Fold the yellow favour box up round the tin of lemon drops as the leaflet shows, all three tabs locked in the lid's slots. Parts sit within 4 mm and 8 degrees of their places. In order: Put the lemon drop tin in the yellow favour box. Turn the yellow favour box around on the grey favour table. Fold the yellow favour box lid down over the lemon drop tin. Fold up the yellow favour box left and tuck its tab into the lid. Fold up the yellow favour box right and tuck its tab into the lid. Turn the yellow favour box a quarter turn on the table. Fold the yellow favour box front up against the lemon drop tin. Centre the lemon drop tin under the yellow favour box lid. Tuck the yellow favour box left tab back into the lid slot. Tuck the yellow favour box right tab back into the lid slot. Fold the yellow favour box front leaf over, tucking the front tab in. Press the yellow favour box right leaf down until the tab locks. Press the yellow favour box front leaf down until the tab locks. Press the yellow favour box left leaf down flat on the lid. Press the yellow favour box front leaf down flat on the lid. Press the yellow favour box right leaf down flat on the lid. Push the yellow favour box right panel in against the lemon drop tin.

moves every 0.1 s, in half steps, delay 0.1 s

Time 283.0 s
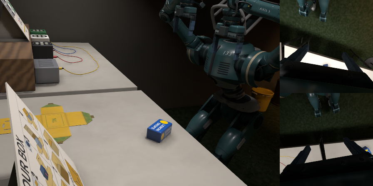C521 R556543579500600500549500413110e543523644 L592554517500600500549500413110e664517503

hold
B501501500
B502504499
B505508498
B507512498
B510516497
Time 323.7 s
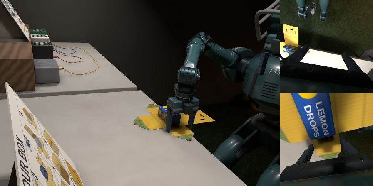C521 R548620470499600500592501538086e570547539 L611554443500600500540500408110e680517421

hold
hold
B499500500
hold
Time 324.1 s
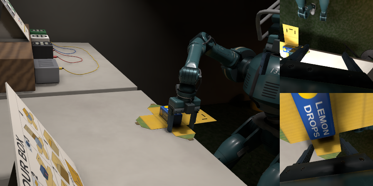C521 R548620471499600500592501538086e572547540 L611554443500600500540500408110e682517422

R500502500
R499502499
R497502497
R494502498
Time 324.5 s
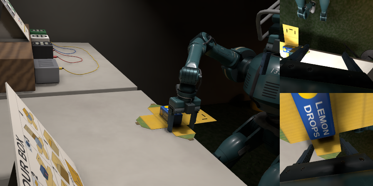C521 R548620471499600500592501538086e573547540 L612554443500600500540500408110e682517422

hold
R497502497
R497504497
R497504500500500500510
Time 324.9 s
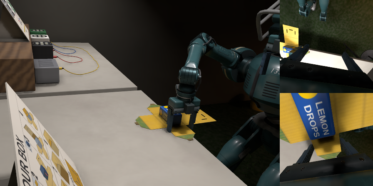C521 R548620470499600500592501538086e573547539 L612554443500600500540500408110e682517422

hold
hold
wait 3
R497498500
R496492502501500499497
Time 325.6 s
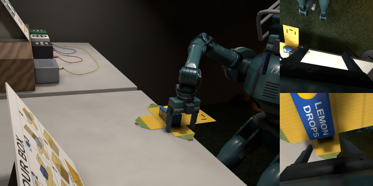C521 R548620470499600500592501538096e573547539 L612554443500600500540500408110e682517422

R491488510501498499500
R486486522500498500497
R480490538500498500500
R476496548499498499497
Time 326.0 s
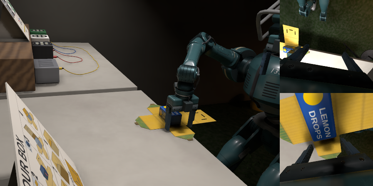C521 R546617474499600500592500539091e571545543 L612554443500600500540500408110e682517422

R475500553
R476500554500500500497
R482502548
R484502539501500499497
